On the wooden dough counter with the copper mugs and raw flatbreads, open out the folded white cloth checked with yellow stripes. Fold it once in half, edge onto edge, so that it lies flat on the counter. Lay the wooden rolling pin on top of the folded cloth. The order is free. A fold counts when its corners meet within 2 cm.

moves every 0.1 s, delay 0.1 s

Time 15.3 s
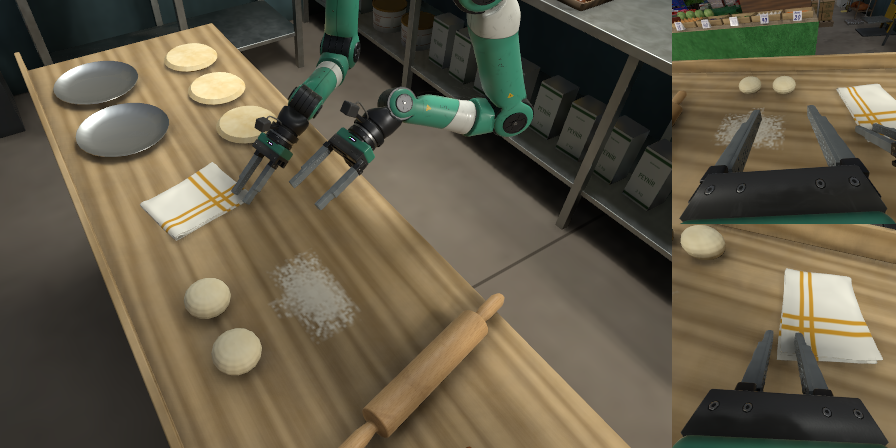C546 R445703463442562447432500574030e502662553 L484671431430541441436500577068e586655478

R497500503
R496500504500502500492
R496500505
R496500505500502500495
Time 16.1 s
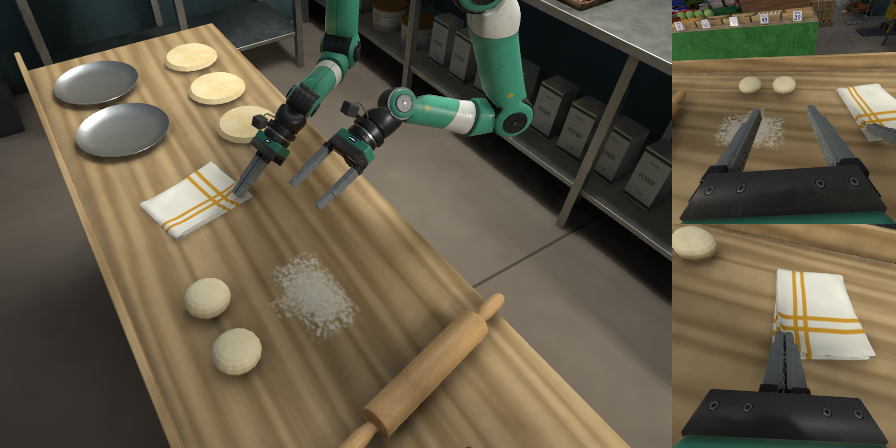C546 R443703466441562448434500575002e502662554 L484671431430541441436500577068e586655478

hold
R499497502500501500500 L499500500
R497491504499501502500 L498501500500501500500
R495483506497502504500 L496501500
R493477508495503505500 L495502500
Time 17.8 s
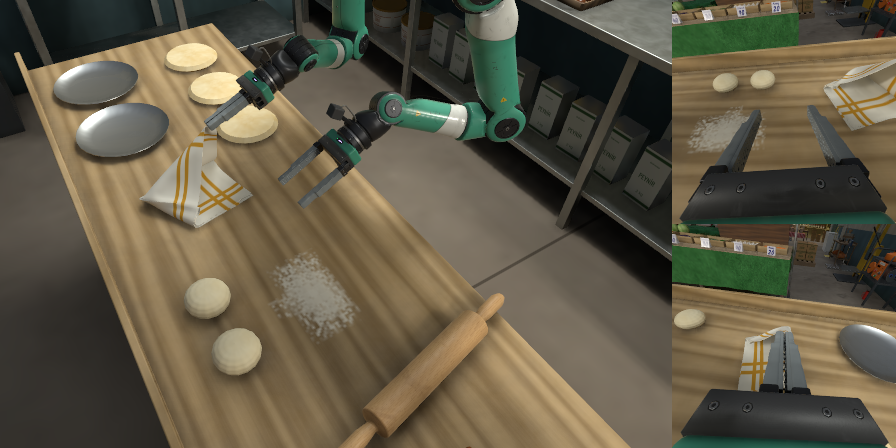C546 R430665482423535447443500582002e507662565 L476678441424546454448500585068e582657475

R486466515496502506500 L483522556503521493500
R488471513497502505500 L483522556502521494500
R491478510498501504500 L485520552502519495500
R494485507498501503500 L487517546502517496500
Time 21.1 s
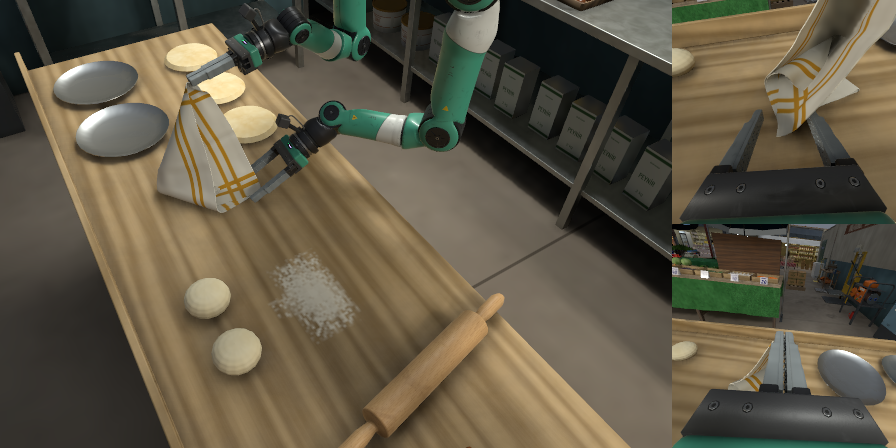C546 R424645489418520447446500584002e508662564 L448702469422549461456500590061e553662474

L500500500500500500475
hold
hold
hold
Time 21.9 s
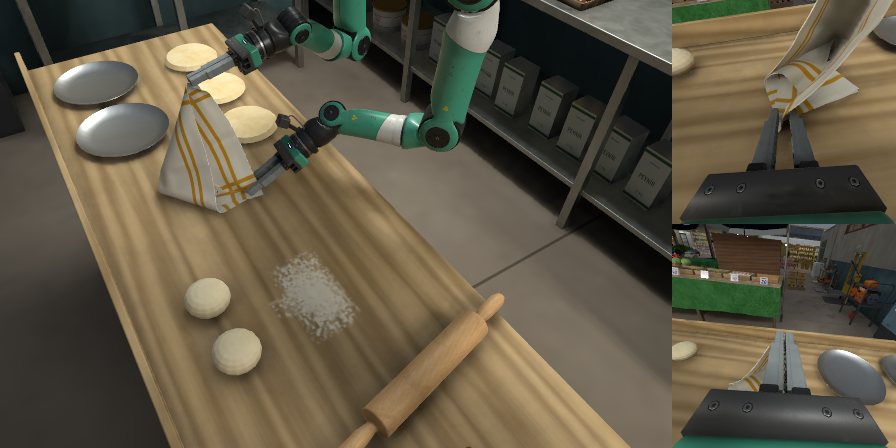C546 R424645489418520447446500584002e508662564 L448702469422549461456500590011e553662474

L500500500500500500494
L500500500500500500494
hold
L500500500
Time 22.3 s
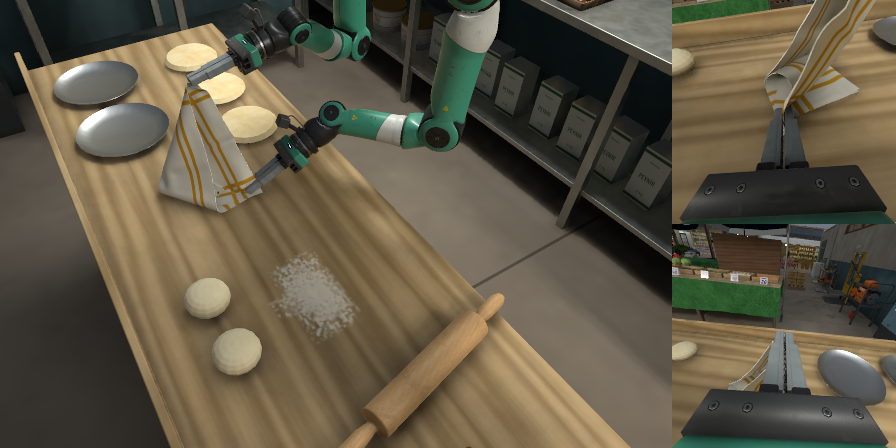C546 R424645489418520447446500584002e508662564 L448702469422549461456500590002e553662474

hold
hold
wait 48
R498498499 L498492497500501500500
R495495497499501501500 L496482493500502500500
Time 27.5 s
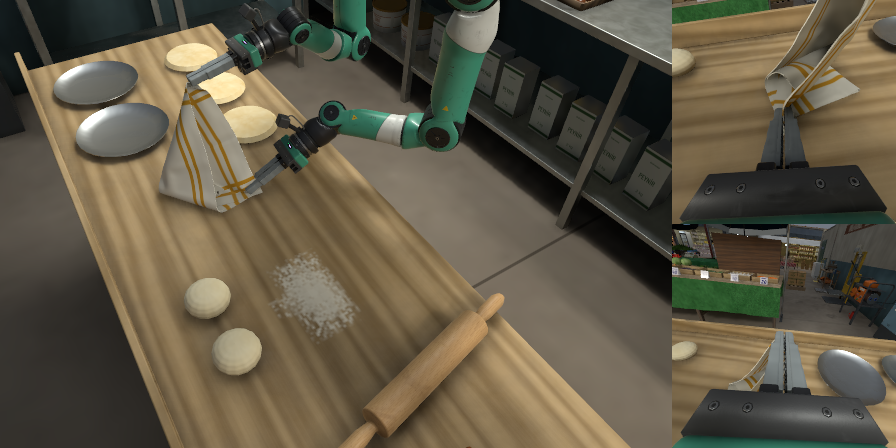C546 R424645489418520447446500584002e508662564 L448702469422549461456500590002e553662474

R490490494499501502500 L492466486499503501500
R486487492498501503500 L489453481499505503500
R482482490498501504500 L485439475497506506500
R479480488497501504500 L483429471496506509500
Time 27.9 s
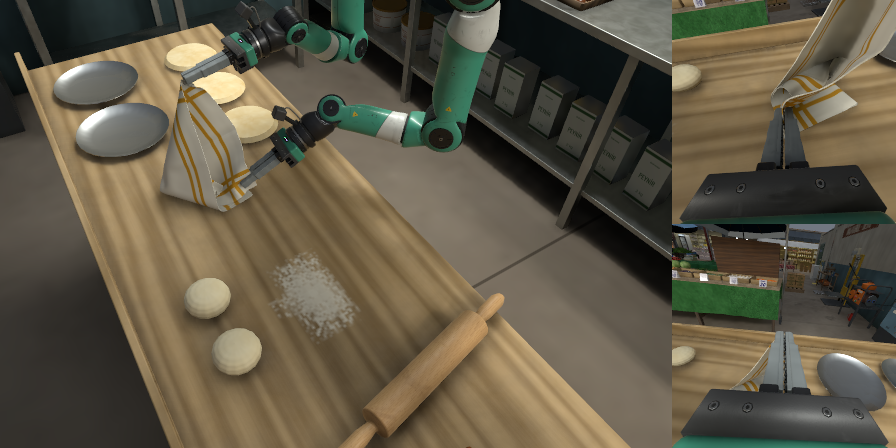C546 R421643488417518447446500584002e506662561 L446693466420548464459500591002e554662474

R477477486497501504500 L481422467495505511500
R475475486497501504500 L480421466495504513500
R476475486497501504500 L480424466494502513500
R476475486498502505500 L481430466494500514500
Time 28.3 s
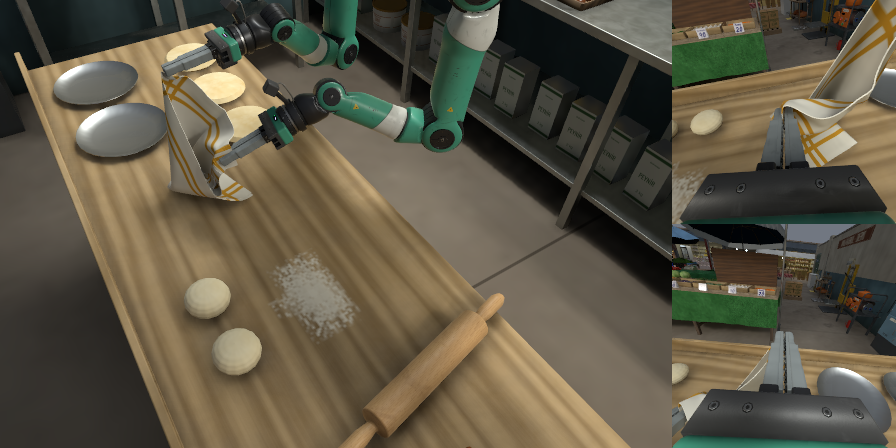C546 R413635483416512447447500585002e499662553 L440667455413537468465500594002e552662473

R476475486498502505500 L481435466494497513500
R475473485498501504500 L481439465495495513500
R473470485497501504500 L479440462495493512500
R471467484497501504500 L477440460495492512500
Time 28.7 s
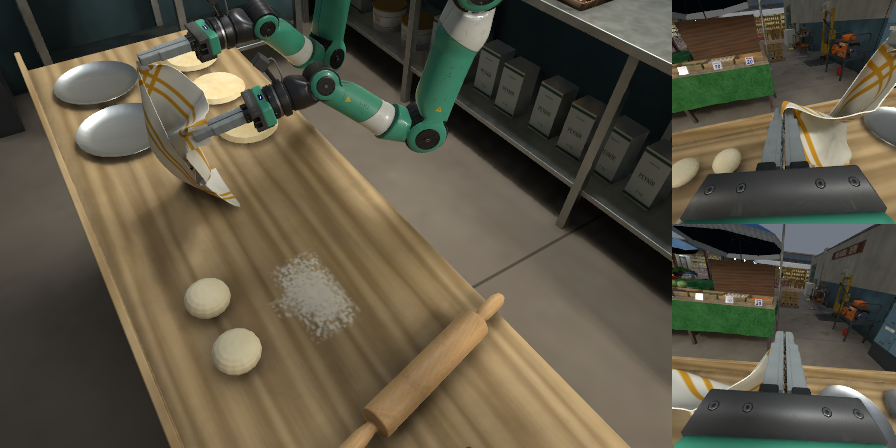C546 R405626478414506449448500586002e491660544 L433644443409521464464500593002e542661472

R470465483497502504500 L476439457495492511500
R469464482498501504500 L475440457495493510500
R470465482498501503500 L476442458495493508500
R471466483498501503500 L477447460496494507500
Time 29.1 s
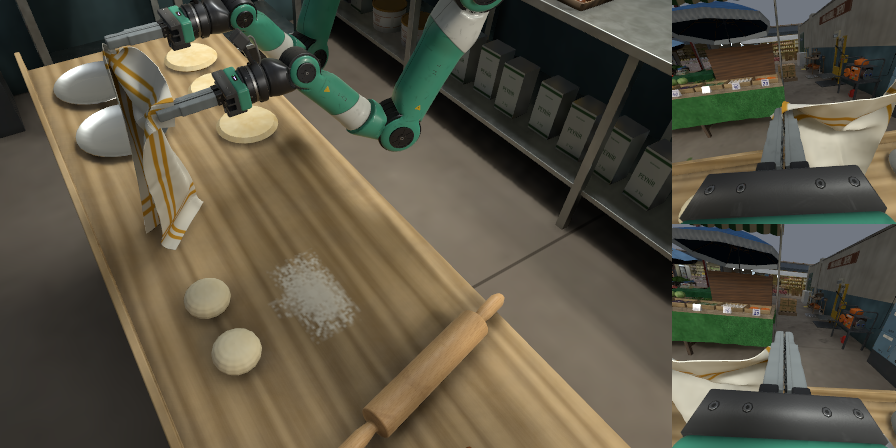C546 R394615472414501450450500586002e480654535 L425623429411507455455500589002e526656467

R475470485 L480453465497494505500
R479474487499501502500 L483461470498496504500
R484481491 L487471478499497503500
R489486494 L491481484499498502500
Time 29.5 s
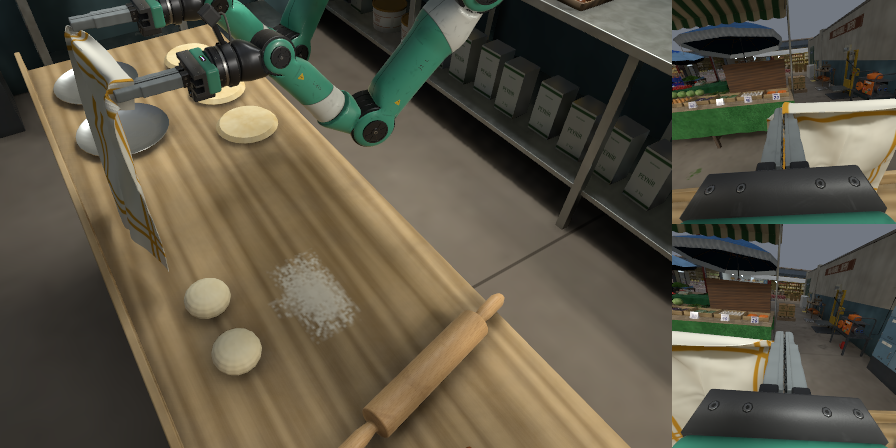C546 R385604467413498450450500587002e471647527 L417605416414499449449500586002e513647460

L496490491
hold
R499500501
R499500501
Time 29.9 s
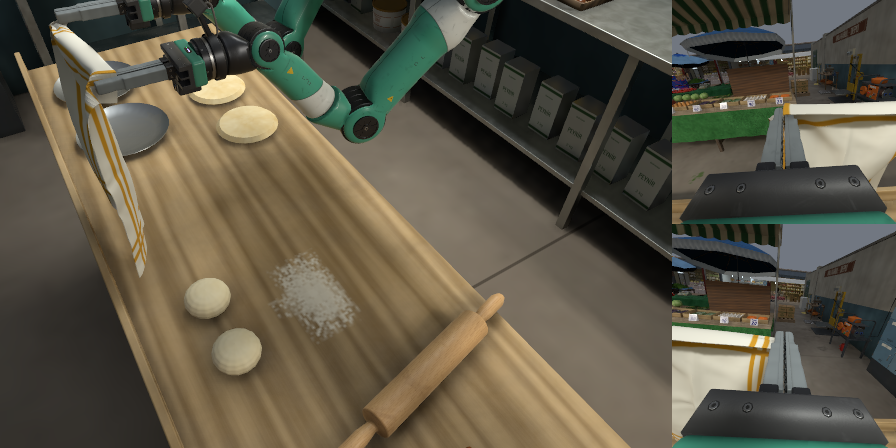C546 R382600465413497451451500587002e468644525 L414600412415497448448500585002e509644458

hold
hold
hold
hold
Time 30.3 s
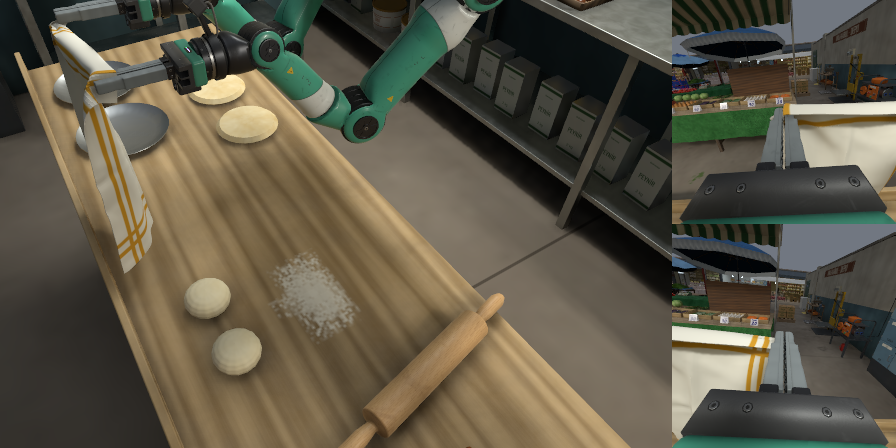C546 R382600465413497451450500587002e468644525 L414600412415497448448500585002e509644458

hold
hold
hold
hold
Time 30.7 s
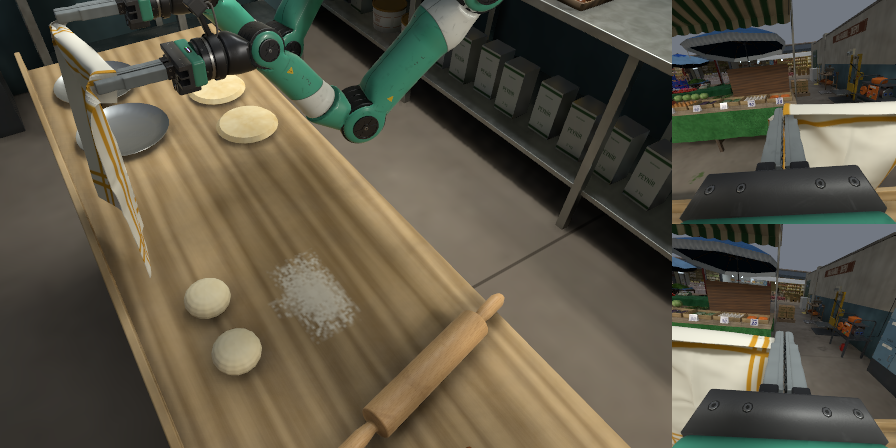C546 R382600465413497450450500587002e468644525 L414600412415497448448500585002e509644458

hold
hold
hold
hold
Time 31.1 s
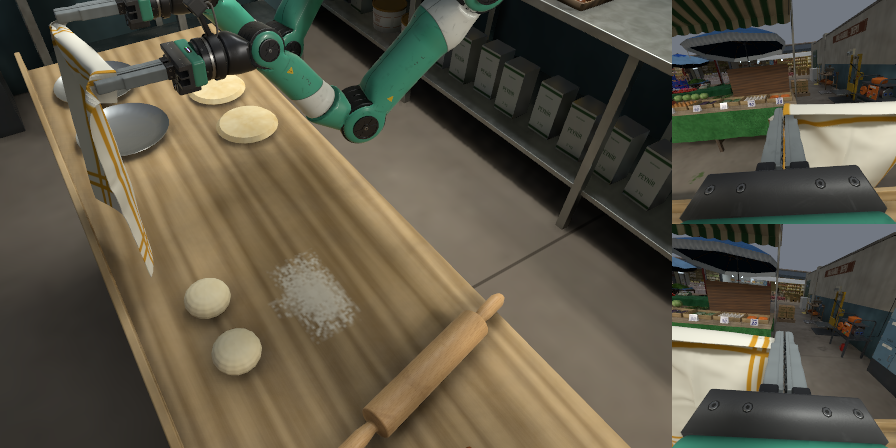C546 R382600465413497450450500587002e468644525 L414600412415497448448500585002e509644458

hold
hold
hold
hold
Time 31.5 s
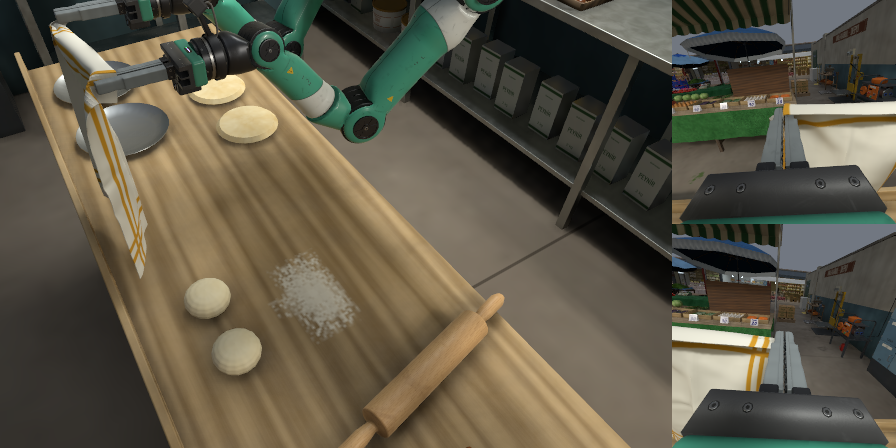C546 R382600465413497450450500587002e468644525 L414600412415497448448500585002e509644458

hold
hold
hold
hold
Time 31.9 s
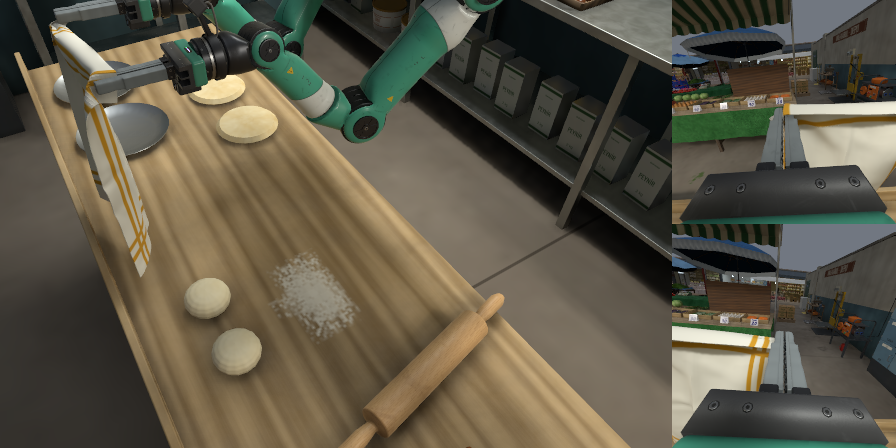C546 R382600465413497450450500587002e468644525 L414600412415497448448500585002e509644458

hold
hold
hold
hold
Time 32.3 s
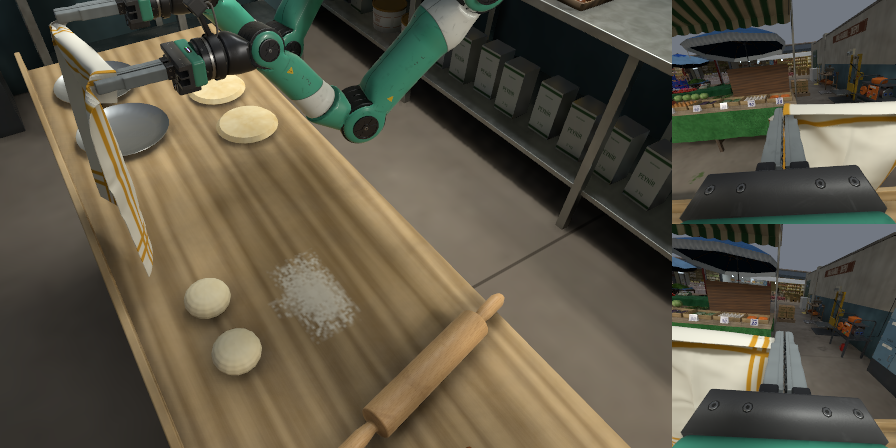C546 R382600465413497450450500587002e468644525 L414600412415497448448500585002e509644458

hold
hold
hold
hold
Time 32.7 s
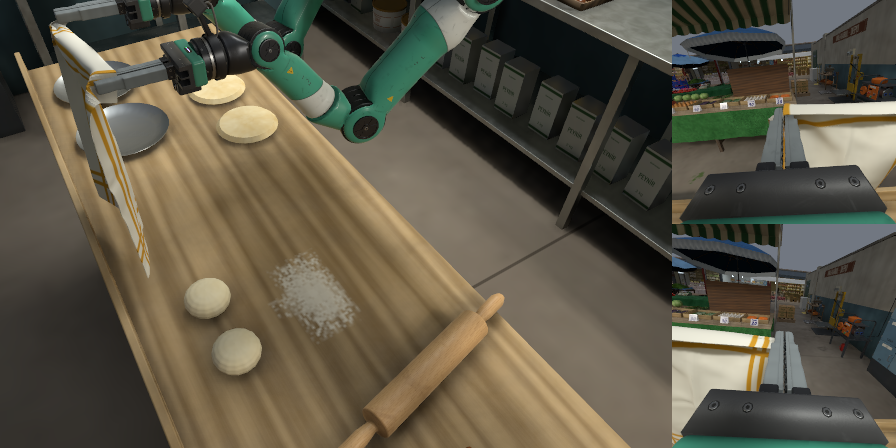C546 R382600465413497450450500587002e468644525 L414600412415497448448500585002e509644458

hold
hold
hold
hold
hold
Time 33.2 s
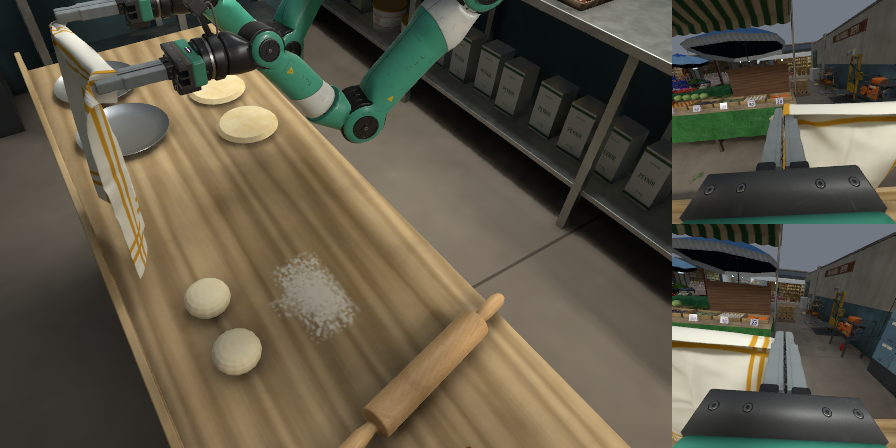C546 R382600465413497450450500587002e468644525 L414600412415497448448500585002e509644458

hold
hold
hold
hold
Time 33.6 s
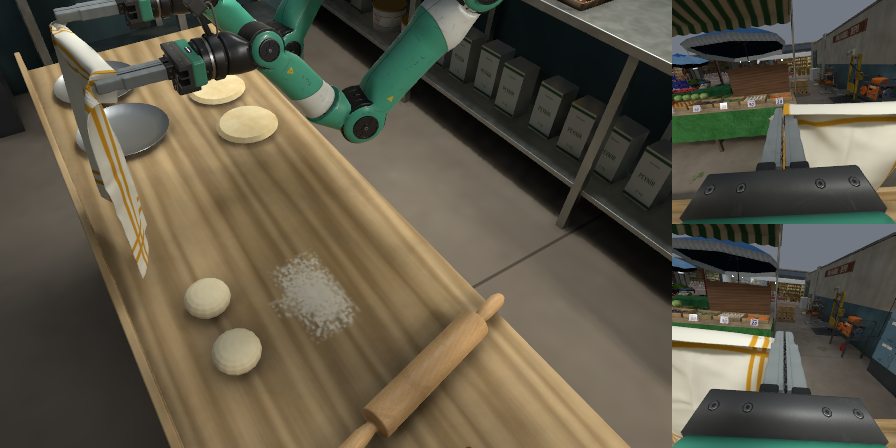C546 R382600465413497450450500587002e468644525 L414600412415497448448500585002e509644458

hold
hold
hold
hold
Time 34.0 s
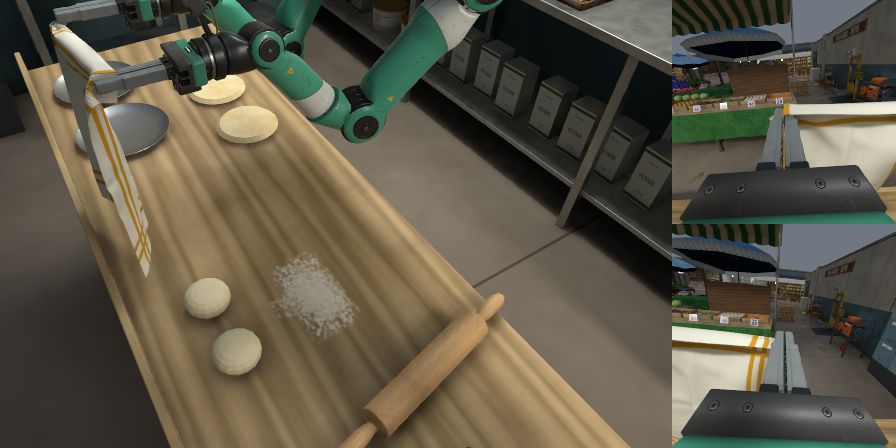C546 R382600465413497450450500587002e468644525 L414600412415497448448500585002e509644458

R502504503 L503505501
R505508504 L505510503
R509514507 L510519506
R513519509 L514526509
R516525512 L517532511
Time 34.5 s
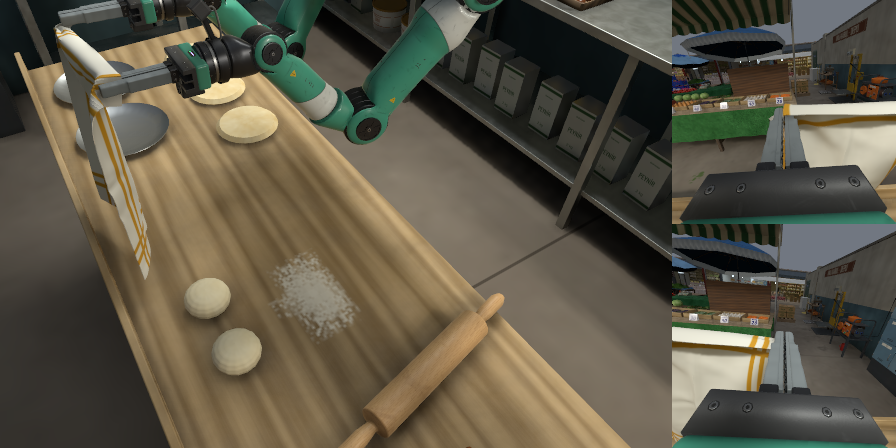C546 R383602466413497451450500587002e469646526 L416603413415497448448500585002e511646459

R519529513500500500500 L520535512501501499500
R522532515502500497500 L523537514502501497500
R526535517503499495500 L526539516504501494500
R531541521504499493500 L531542519505501492500
